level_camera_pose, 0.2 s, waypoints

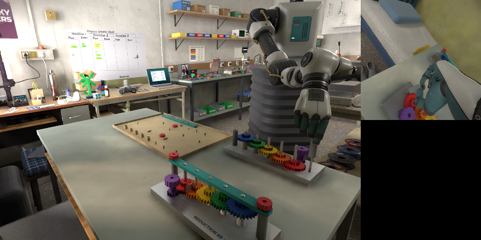R 341 232 518, -2 100 1, -45 -1 -89, 5, tips 17 32 107, 18 59 108, 6 45 63, -10 43 57, -22 42 51. Base. Camera 1160, -1 30 95, 100 3 0
R585558379498600501455499411005t500500500i500500500m500500500r500500500l500500500 B500500500

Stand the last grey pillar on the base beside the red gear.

R585561379497600501455499411000t500501499i501495497
